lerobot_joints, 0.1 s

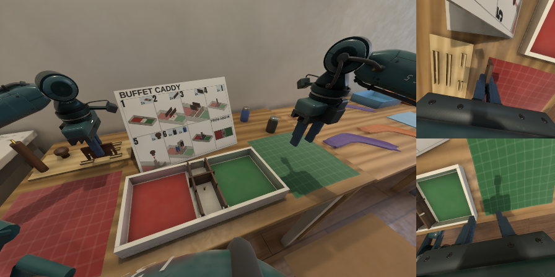R joints 104 40 -85 93 -78 102 -155, 476 -187 172, 0 0 -100, 50 -87 0, 45. L joints 84 85 -71 109 93 -102 -34, 374 431 108, 1 0 -100, -86 -52 -1, 5. Torso joints 256. Base. Camera 114 17 418, 78 16 -61, 20 -98 0
{"right_j1.pos": 103.6, "right_j2.pos": 40.4, "right_j3.pos": -85.4, "right_j4.pos": 93.4, "right_j5.pos": -78.5, "right_j6.pos": 102.5, "right_j7.pos": -155.3, "right_grip.pos": 41, "left_j1.pos": 83.8, "left_j2.pos": 84.7, "left_j3.pos": -71.3, "left_j4.pos": 109.4, "left_j5.pos": 93.2, "left_j6.pos": -101.5, "left_j7.pos": -34.0, "left_grip.pos": 5, "t1.pos": 256.5, "forward.pos": 0.0, "left.pos": 0.0, "turn_left.pos": 0.0}

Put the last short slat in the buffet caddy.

{"right_j1.pos": 103.6, "right_j2.pos": 40.4, "right_j3.pos": -85.5, "right_j4.pos": 93.4, "right_j5.pos": -78.5, "right_j6.pos": 102.5, "right_j7.pos": -155.3, "right_grip.pos": 41, "left_j1.pos": 84.0, "left_j2.pos": 89.1, "left_j3.pos": -69.6, "left_j4.pos": 120.0, "left_j5.pos": 97.4, "left_j6.pos": -102.3, "left_j7.pos": -27.4, "left_grip.pos": 0, "t1.pos": 256.5, "forward.pos": 0.0, "left.pos": 0.0, "turn_left.pos": 0.0}
